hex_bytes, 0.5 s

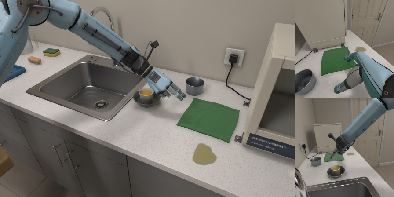R 98 500 738, 56 78 29, 49 -3 -87, 93, tips 15 -7 124, 24 101 126, 6 100 125, -10 40 66, -21 39 60. Camera 600, -2 59 81, 100 3 0

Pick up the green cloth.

9D5BCAB317018328DC0087FE7C97F18028377ED80183F802800800800800800800
